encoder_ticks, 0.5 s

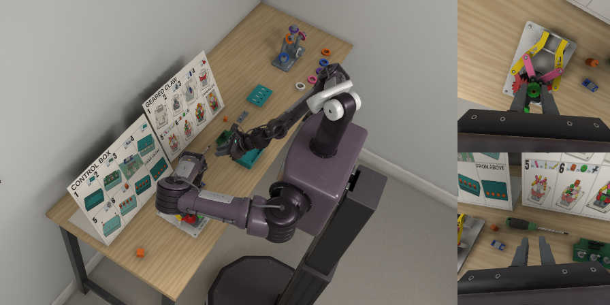R joints 34 71 -90 120 14 -37 -110, 434 -215 117, 69 17 -71, 23 -97 -1, 19. L joints 85 15 -122 92 -57 -6 1, 416 53 84, 0 0 -100, 25 -97 0, 25. Torso joints 863. Base. Camera 35 914 1674, 18 -58 -79, -88 -45 13
2432,2861,1019,3408,2205,1623,800,19,3011,2222,660,3096,1403,1976,2057,25,863,0,0,2048

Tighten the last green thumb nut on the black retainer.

2431,2860,1019,3407,2207,1623,799,19,3042,2204,613,3106,1445,1997,1323,21,864,0,0,2048
